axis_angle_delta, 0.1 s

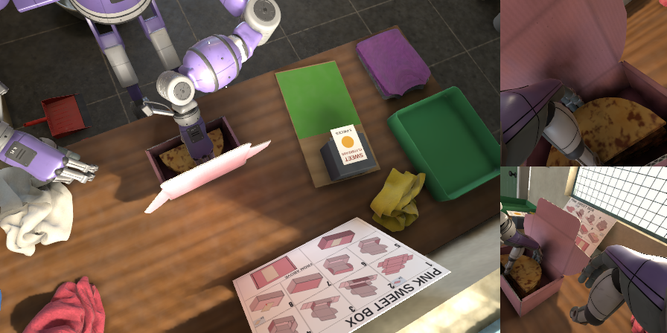R 517 -243 219, 5 31 -95, 90 40 17, 40, tips 15 19 124, 23 74 125, 6 74 125, -10 40 66. L 562 -1 68, 0 0 -100, -100 0 0, 92, tips 15 9 124, 21 -97 125, 4 -99 125, -12 -96 122. Base. Camera 823 -44 843, -20 20 -96, 47 88 8

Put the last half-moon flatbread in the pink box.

right position: 0.0 0.0 0.0; gripper: 4.1; thumb: 0.0 0.0 0.0; index: 0.0 0.1 0.0; middle: 0.0 0.0 0.0; ring: 0.0 0.0 0.0
left position: 0.0 0.0 -1.6; rotation: -0.34 -0.94 0.04 0.2; gripper: 7.8; thumb: 0.0 -0.9 0.2; index: 0.0 0.7 0.1; middle: 0.0 0.1 0.0; ring: -0.1 0.1 0.0
base: 0.0 0.0 0.0
